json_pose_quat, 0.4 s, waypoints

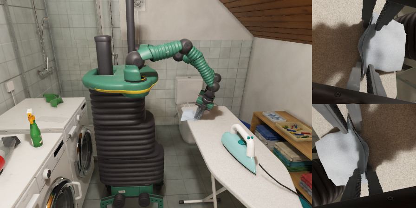R 485 -79 903, -26 26 -93, 87 -35 -34, 15. L 523 14 914, -37 1 -93, -87 35 35, 14. Base. Camera 117 -1337 1524, 5 92 -38, 100 -6 0
{"right": {"position": [0.485, -0.079, 0.903], "rotation": [0.183, -0.821, -0.540, 0.038], "gripper": 0.015}, "left": {"position": [0.523, 0.014, 0.914], "rotation": [0.154, 0.558, -0.808, -0.110], "gripper": 0.014}, "base": [0.000, 0.000, 0.000]}

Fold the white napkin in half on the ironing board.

{"right": {"position": [0.496, -0.082, 0.916], "rotation": [0.183, -0.822, -0.539, 0.035]}, "left": {"position": [0.531, 0.012, 0.927], "rotation": [0.153, 0.562, -0.806, -0.104], "gripper": 0.018}, "base": [0.000, 0.000, -0.001]}
